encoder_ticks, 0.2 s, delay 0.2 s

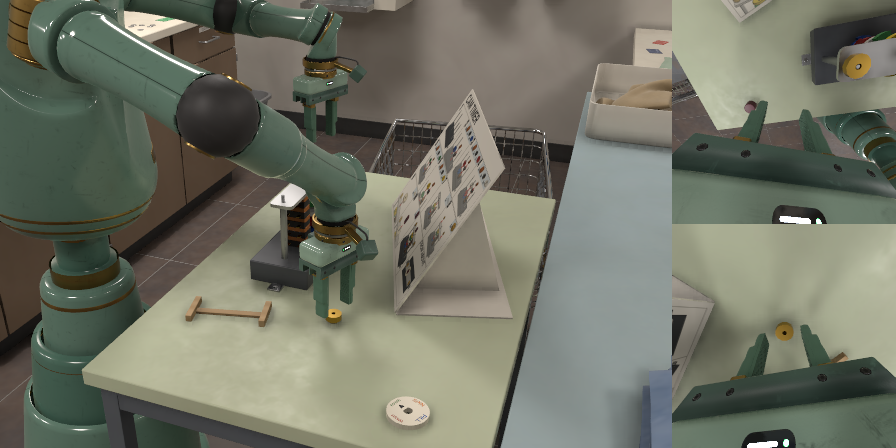R joints 79 54 -113 98 -124 67 -92, 413 -316 36, 0 0 -100, -83 -55 0, 46. L joints 74 24 -78 90 110 -114 -135, 479 98 176, 0 0 -100, -83 -56 0, 46. Torso joints 411. Base. Camera 189 -1278 662, 20 87 -44, 97 -23 0
2950,2667,760,3161,642,2809,999,46,2893,2324,1158,3076,3295,750,516,46,411,0,0,2048

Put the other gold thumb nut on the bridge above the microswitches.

2950,2667,760,3161,642,2809,999,46,2861,2384,1158,3074,3252,802,617,46,411,0,0,2048
